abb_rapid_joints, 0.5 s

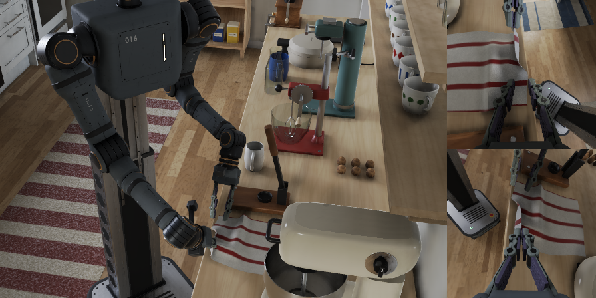R joints 21 -10 63 30 -99 43, 453 -1 957, -29 60 -75, 66 69 30, 1. L joints -31 -2 116 30 -63 119, 347 104 941, 38 -47 -80, -78 -63 0, 28. Torso joints 934. Camera 1395 -634 2078, -67 48 -57, 57 82 1
T_ROB_R: MoveAbsJ [20.7,-9.6,62.8,29.8,-99.4,42.8], vmax, fine, tool0;
T_ROB_R: g_MoveTo 1.4;
T_ROB_L: MoveAbsJ [-31.3,-2.2,115.5,30.1,-63.1,118.6], vmax, fine, tool0;
T_ROB_L: g_MoveTo 28.0;
Set_torso [933.6];

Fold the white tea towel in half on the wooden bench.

T_ROB_R: MoveAbsJ [20.1,-9.4,71.7,30.8,-106.1,46.5], vmax, fine, tool0;
T_ROB_R: g_MoveTo 0.0;
T_ROB_L: MoveAbsJ [-32.0,-2.4,119.1,28.7,-66.4,120.6], vmax, fine, tool0;
T_ROB_L: g_MoveTo 44.6;
